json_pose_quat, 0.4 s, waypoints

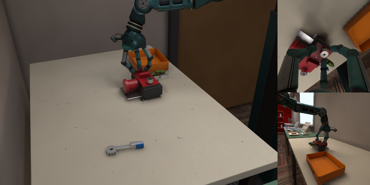R 512 -121 85, -17 -4 -98, -95 -25 18, 46, tips 0 -31 152, 27 15 152, -27 16 152. Base. Camera 782 850 535, -23 -84 -49, -96 28 -3
{"arm": {"position": [0.512, -0.121, 0.085], "rotation": [0.069, 0.790, -0.607, -0.055], "gripper": 0.046, "thumb": [0.000, -0.031, 0.152], "index": [0.027, 0.015, 0.152], "middle": [-0.027, 0.016, 0.152]}, "base": [0.000, 0.000, 0.000]}

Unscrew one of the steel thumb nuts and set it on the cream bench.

{"arm": {"position": [0.512, -0.121, 0.084], "rotation": [0.070, 0.790, -0.607, -0.055], "gripper": 0.035, "thumb": [0.000, -0.024, 0.152], "index": [0.020, 0.011, 0.153], "middle": [-0.020, 0.012, 0.152]}, "base": [0.001, 0.000, 0.000]}
